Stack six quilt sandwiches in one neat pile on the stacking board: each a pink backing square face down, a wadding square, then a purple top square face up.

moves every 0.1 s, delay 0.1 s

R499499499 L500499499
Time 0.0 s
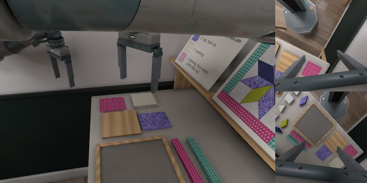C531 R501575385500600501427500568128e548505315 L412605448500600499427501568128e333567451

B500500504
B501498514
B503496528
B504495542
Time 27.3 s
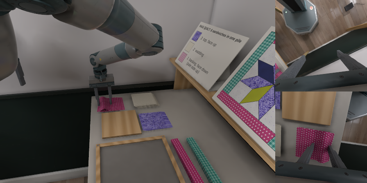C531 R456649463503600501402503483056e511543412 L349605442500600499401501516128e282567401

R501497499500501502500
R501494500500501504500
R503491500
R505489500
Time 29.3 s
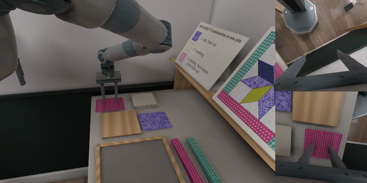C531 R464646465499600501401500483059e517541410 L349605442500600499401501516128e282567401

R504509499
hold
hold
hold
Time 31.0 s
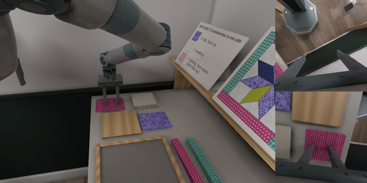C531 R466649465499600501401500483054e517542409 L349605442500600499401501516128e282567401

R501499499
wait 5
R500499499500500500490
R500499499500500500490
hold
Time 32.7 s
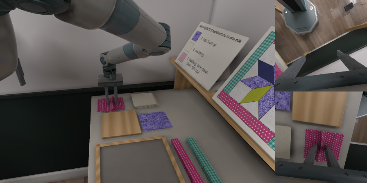C531 R466649465499600500401499483026e517542409 L349605442500600499401501516128e282567401

R500499499501500500504
R500499499500500500490
R501499499500500500490
R501500500500500500503
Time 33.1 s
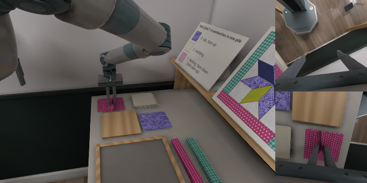C531 R466649465499600501401500483020e517542409 L349605442500600499401501516128e282567401

hold
R500499499
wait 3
R500500499500500500490
hold
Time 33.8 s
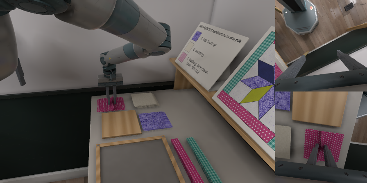C531 R466649465499600501401500483022e517542409 L349605442500600499401501516128e282567401

hold
hold
R501499499500500500494
R501499499500500500494
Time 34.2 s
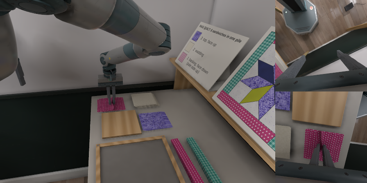C531 R466649465499600501401500483003e517542409 L349605442500600499401501516128e282567401

R501499499500500500495
R500499499
hold
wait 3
R500492499
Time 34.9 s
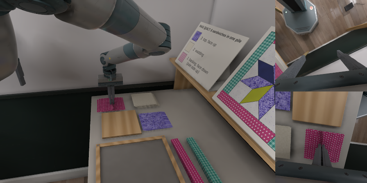C531 R466649465499600501401500483002e517542409 L349605442500600499401501516128e282567401

R499485499
R498477499
R496472499
R495468498
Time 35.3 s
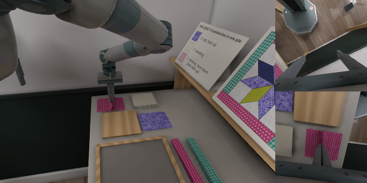C531 R465644465499600501401500483002e519539410 L349605442500600499401501516128e282567401

R494465498
R492465497
R490465497
R489466497
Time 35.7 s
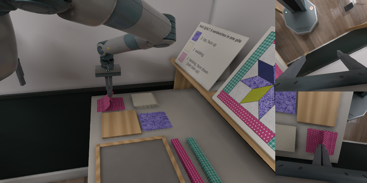C531 R463633465499600501401500483002e521534411 L349605442500600499401501516128e282567401

R489468497
R489471497
R490476497
R493483497
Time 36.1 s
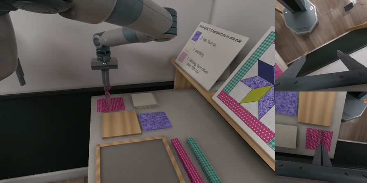C531 R459624464499600501401500483002e521529412 L349605442500600499401501516128e282567401

hold
hold
hold
hold
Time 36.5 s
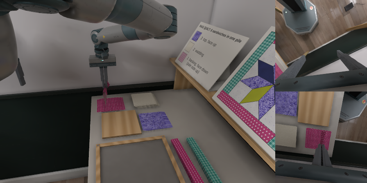C531 R458622464500600501401500483002e521528413 L349605442500600499401501516128e282567401

hold
hold
hold
hold
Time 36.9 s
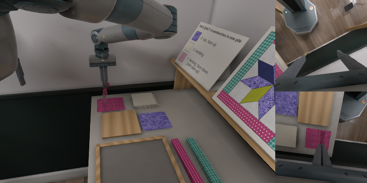C531 R458622464499600501401500483002e521528413 L349605442500600499401501516128e282567401

hold
hold
hold
hold
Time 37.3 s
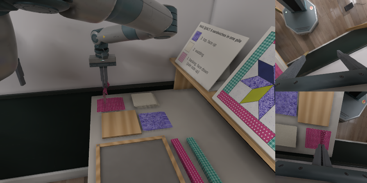C531 R458622464499600501401500483002e521528413 L349605442500600499401501516128e282567401

hold
hold
hold
R507497493500500498500
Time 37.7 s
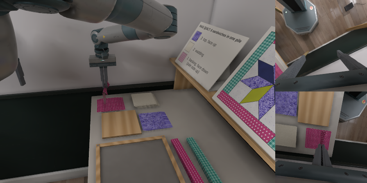C531 R458622464499600501401500483002e521528413 L349605442500600499401501516128e282567401

R515495486501500497500
R524494479501500495500
R530493474501500493500
R533494470501500492500
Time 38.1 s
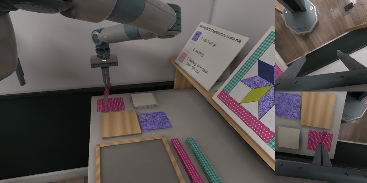C531 R464621459504600502401504483002e526527410 L349605442501600499401501516128e282567401

R535495467501500491500
R538497462501500490500
R539499459501500489500
R541500456502500487500
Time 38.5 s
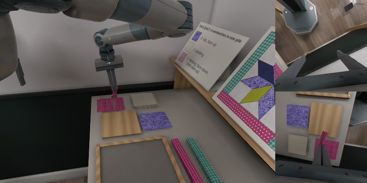C531 R476619448514599503402514483002e534525404 L349605442501600499401501516128e282567401

R542502455502500486500
R540504456502500486500
R537505459501500488500
R530507464501500491500
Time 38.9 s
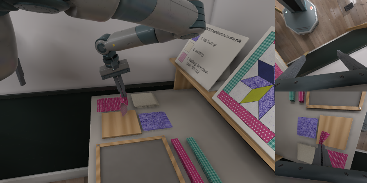C531 R489621435528596506405528484002e540524397 L349605442500600499401501516128e282567401

R524509470500500494500
R516517476
R510524483500501498500
R502527488
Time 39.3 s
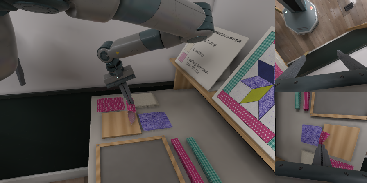C531 R495625427533594506407533484002e543527392 L350604442500600499401501516128e282567401

R496526493
R486527494
R479529495
R472531494
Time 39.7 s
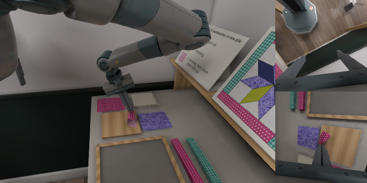C531 R492634425533594506407534485002e540533393 L350605442500600499401501516128e282567401

R469531494
R470527493
R472521494
R476514495
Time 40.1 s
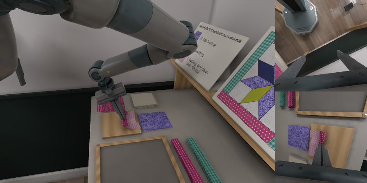C531 R483643423533594506407534485002e532541397 L349605442500600499401501516128e282567401

R479508495
R486503496
hold
hold
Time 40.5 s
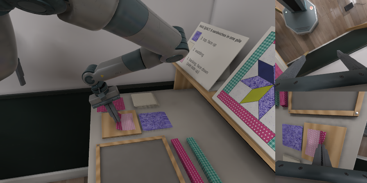C531 R478645422533594506407534485002e528544399 L349605442500600499401501516128e282567401

hold
hold
R502499500500499500514
R504498501500499500518
R506498501
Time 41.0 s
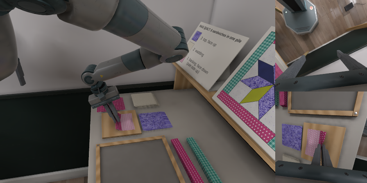C531 R478645422533594506407533484020e528544399 L349605442500600499401501516128e282567401

R507497501500500500514
R509496501
R510495501500500500514
R511495501
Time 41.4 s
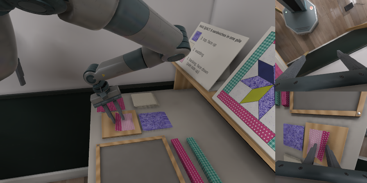C531 R480644423533594506407534484048e530542398 L349605442500600499401501516128e282567401

R510496501
R508497500
hold
hold
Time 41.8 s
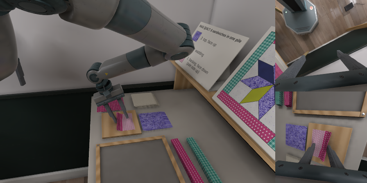C531 R483644423533594506407533484048e532541397 L349605442500600499401501516128e282567401

hold
hold
R497500499500501504510
R495501498499501508523
R492503498498500513500
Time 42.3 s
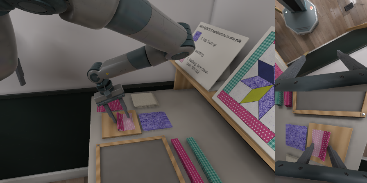C531 R483644423530595505406531484071e533540396 L349605442500600499401501516128e282567401

R490504497498500516514
R489505497498500518500
R488505497497500518510
R490504498498500517500
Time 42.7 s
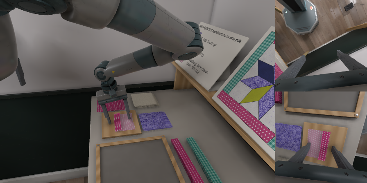C531 R479645422513599503402513484095e539539391 L350605442500600499401501516128e282567401

R491503498498500515500
R494502499
hold
R498500499500500502500
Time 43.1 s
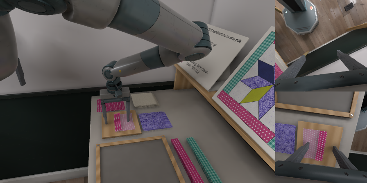C531 R477647422500600501401500484095e542538387 L350605442500600499401501516128e282567401

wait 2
R500499499
R499499499
R494500498
R488500497
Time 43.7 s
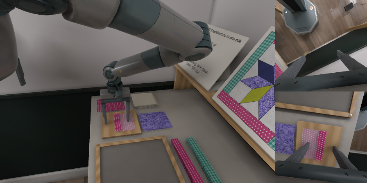C531 R476647422500600501401500484095e542538387 L350605442500600499401501516128e282567401

R484501497
R482500497
R484500497
R486499497
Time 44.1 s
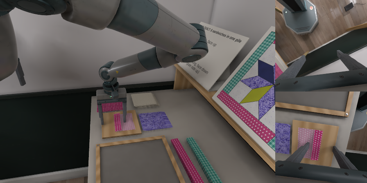C531 R471647421500600501401500484095e539540389 L349605442500600499401501516128e282567401

R489497497
R491493498
R491490498
R490489498
